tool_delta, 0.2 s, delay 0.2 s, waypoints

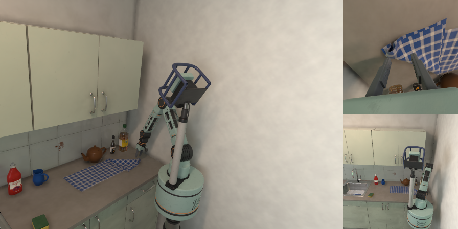R -168 1001 1702, -19 98 -1, -57 -12 -81, 44. Camera 1982, 4 31 95, 99 -14 0

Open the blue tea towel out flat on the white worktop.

R514569514505469490497
